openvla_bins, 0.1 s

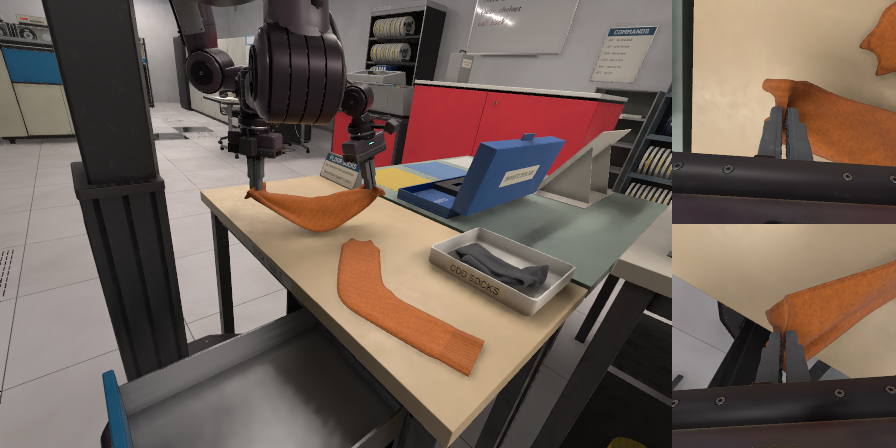R -188 -93 741, -9 90 42, 97 18 -17, 4. L 88 -106 818, 19 87 45, -71 44 -55, 4. Base. Camera 530, 8 -90 -42

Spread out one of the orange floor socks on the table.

125 133 139 128 128 128 8 125 133 139 128 125 134 0 128 128 128
